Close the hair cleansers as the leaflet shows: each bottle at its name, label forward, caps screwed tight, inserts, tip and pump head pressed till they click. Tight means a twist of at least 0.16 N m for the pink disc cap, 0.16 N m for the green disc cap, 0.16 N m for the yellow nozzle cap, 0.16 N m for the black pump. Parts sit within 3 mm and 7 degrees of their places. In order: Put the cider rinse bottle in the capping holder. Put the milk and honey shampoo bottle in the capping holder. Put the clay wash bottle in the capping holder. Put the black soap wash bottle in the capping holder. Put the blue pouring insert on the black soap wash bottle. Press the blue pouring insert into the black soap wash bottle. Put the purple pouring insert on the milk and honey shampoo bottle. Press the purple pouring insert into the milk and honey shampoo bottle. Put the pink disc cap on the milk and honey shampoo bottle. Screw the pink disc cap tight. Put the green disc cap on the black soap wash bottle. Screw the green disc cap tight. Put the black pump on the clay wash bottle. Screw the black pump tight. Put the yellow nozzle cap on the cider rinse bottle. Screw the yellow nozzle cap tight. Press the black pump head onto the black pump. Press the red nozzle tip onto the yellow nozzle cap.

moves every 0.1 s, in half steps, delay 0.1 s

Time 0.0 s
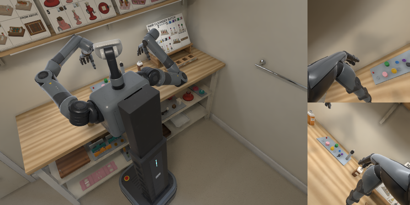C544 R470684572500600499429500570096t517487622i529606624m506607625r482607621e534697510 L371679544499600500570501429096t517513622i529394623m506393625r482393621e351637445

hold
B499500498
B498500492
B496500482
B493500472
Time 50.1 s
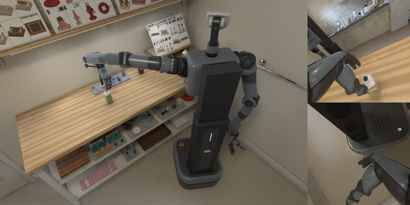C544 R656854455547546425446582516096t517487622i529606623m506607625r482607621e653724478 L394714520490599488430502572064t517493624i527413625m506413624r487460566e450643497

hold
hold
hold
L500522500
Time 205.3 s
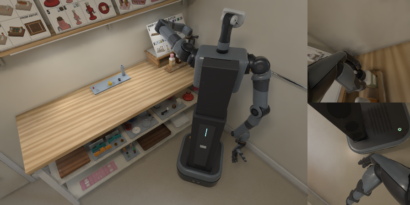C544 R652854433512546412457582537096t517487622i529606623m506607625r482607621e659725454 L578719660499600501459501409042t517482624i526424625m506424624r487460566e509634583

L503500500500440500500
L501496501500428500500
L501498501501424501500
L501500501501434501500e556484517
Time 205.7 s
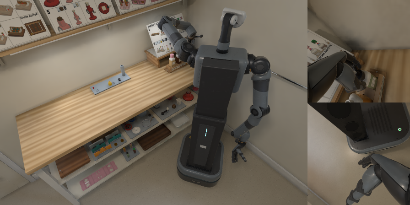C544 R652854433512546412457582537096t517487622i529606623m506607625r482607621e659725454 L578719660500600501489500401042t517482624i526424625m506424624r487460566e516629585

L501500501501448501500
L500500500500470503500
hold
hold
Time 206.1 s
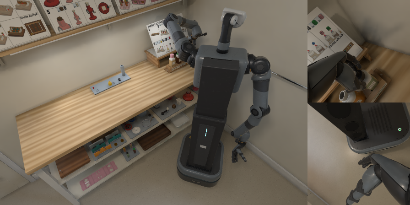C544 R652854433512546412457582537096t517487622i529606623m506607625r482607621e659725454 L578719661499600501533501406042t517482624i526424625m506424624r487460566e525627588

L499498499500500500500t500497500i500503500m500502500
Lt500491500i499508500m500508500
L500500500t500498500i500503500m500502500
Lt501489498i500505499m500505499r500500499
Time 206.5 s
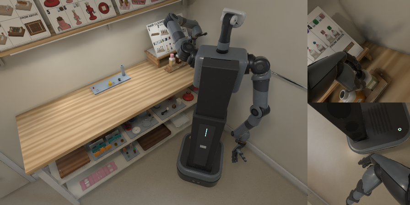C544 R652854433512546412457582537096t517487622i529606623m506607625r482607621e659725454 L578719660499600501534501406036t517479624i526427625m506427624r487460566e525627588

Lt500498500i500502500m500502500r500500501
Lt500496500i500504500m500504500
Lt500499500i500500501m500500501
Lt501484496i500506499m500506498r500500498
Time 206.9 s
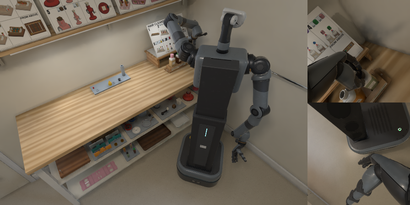C544 R652854433512546412457582537096t517487622i529606623m506607625r482607621e659725454 L578719660499600501534501406028t517475624i526431625m506431624r487460567e525627588

Lt503471490i499512496m500512495r500500497
Lt503469488i499515495m500514494
L500500500500506500500t503471489i499516495m500516494r500500497
L500500500500532500500t503473490i499514496m500515495r500500497
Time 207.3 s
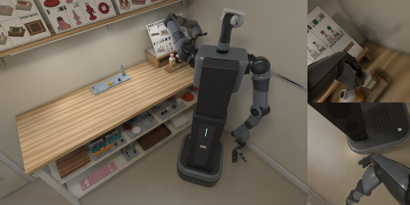C544 R652854433512546412457582537096t517487622i529606623m506607625r482607621e659725454 L578719660499600501534501406023t517471623i525432624m506431624r487460565e525627588

L499500499500562500500t503474491r500500497
L496500499500578500500t502475491i499512496m500513495r500500497
L497502500499578499500t499477492i499512497m500511496r500500497
L500502500500568497500t497479493i499512497m500508497
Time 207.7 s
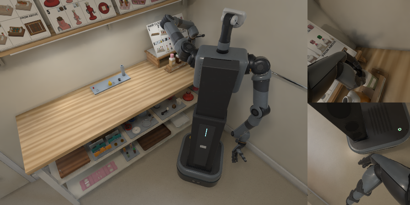C544 R652854433512546412457582537096t517487622i529606623m506607625r482607621e659725454 L578719660498600501497501400022t521472623i525432624m506434624r487460561e517628585

L503500500501552499500t495481494i499512497m500506498r500499497
L506500500501530499500t492481494m500504499
L506500500500512500500t495483494i499513497m500502499
L507500499t497484495i499511497m500501500r500499499
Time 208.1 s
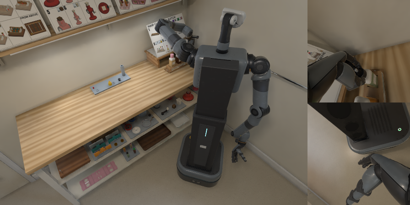C544 R652854433512546412457582537096t517487622i529606623m506607625r482607621e659725454 L577719660499600502461501408021t519471623i526430625m506437623r487459558e509633583

Lt498485496i499510498m500500499
L507500499499502499500t498489497i499509498m500500499
L504500499t499496499i500503500m500501500
L503500500t500501500i500499500m500500501r500501500
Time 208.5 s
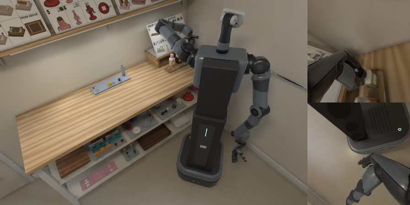C544 R652854433512546412457582537096t517487622i529606623m506607625r482607621e659725454 L577719660499600501460501408022t518472623i526430625m506437623r486458557e509633583

Lt500501500i500499500m500499500
L503498500t500501500i500498500m500498500
L501484499t500502500i500498500m500497500
L500464500t500506500i501495500m500492501r500500502
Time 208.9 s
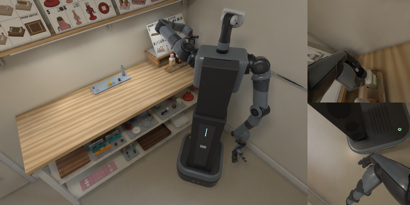C544 R652854433511546412457582537096t517487622i529606623m506607625r482607621e659725454 L578719660500600501459501409025t518474623i526428625m506436623r487459557e509634583

L499446499t499511500i501491500m500486501r500501505
L494438497i501494500r500502506e489476483
L476440490500492500500i500498499r500501506
L454448478500484500500r500500505
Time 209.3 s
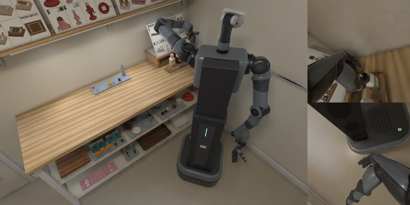C544 R652854433511546412457582537096t517487622i529606623m506607625r482607621e659725454 L577709660500600501459501409045t517483623i527420625m506423624r487460561e507630580

L425464467500476500500i500501500
L410480460500470500500t500501500
L404492457499466501500r500500501
L401496457499464501500
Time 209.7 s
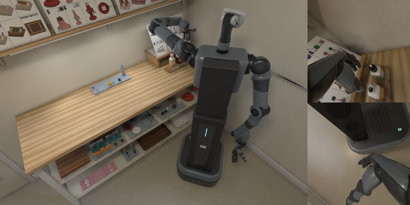C544 R652854433512546412457582537096t517487622i529606623m506607625r482607621e659725454 L563700654500600502475502403048t517485623i526421625m506421624r487460566e496627569

L403498458499464501500
L400502458499466501500
L400502458499466501500
L401500457499466501500
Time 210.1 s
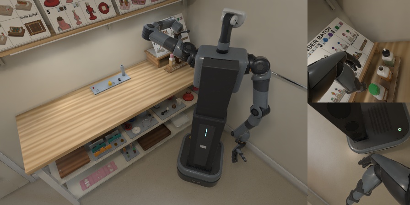C544 R652854433512546412457582537096t517487622i529606623m506607625r482607621e659725454 L542700645499600502501502400048t517485623i526421625m506421624r487460566e484631554

L401500457499464501500
L401500457499464501500
L401500457499466501500
L401500457499466501500e482534428
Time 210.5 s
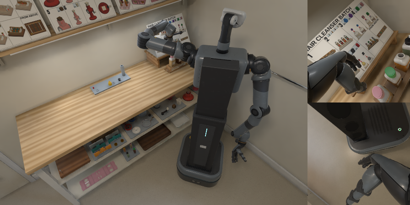C544 R652854433512546412457582537096t517487622i529606623m506607625r482607621e659725454 L521700635499600502526502404048t517485623i526421625m506421624r487460566e477637538

L401500457499466501500
L407502460497466500500
L442502475499480501500
hold
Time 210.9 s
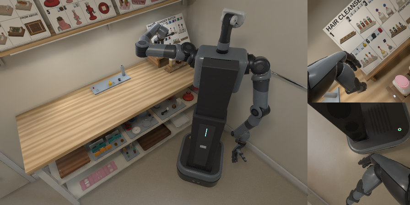C544 R652854433512546412457582537096t517487622i529606623m506607625r482607621e659725454 L500700626499600501550501413048t517485623i526421625m506421624r487460566e474643523

L501500501499498501500
hold
L500500500500500500500
hold
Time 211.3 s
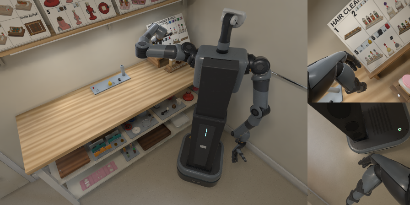C544 R652854433512546412457582537096t517487622i529606623m506607625r482607621e659725454 L498700625499600500553501415048t517485623i526421625m506421624r487460566e474643522

L493500496500498500500
L461500483500486500500e499516476
L422500467500474500500
L403500455500466500500e505500448
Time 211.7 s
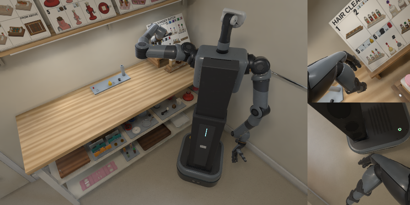C544 R652854433511546412457582537096t517487622i529606623m506607625r482607621e659725454 L494700624499600500556501417048t517485623i526421625m506421624r487460566e474644520

L400500453500464500500e509476452
L401500454500466500500e512468460
L403500458500466500500
L404500460499466501500e510474476
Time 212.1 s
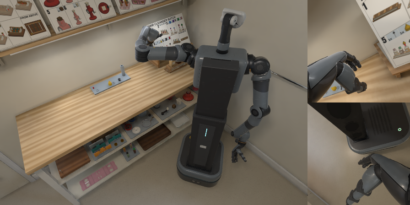C544 R652854433512546412457582537096t517487622i529606623m506607625r482607621e659725454 L473700614499600500575501434048t517485623i526421625m506421624r487460566e476642509

L403498458499466501500
L401500457500464500500
L403500458500464500500e507478493
L404500457499466501500
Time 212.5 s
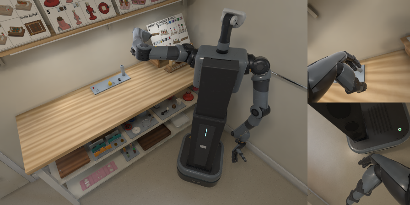C544 R652854433512546412457582537096t517487622i529606623m506607625r482607621e659725454 L452700605499600500590500456048t517485623i526421625m506421624r487460566e478638505

L406500458499466501500
L403500458501466501500
L401500457501466501500
L403502455499466501500
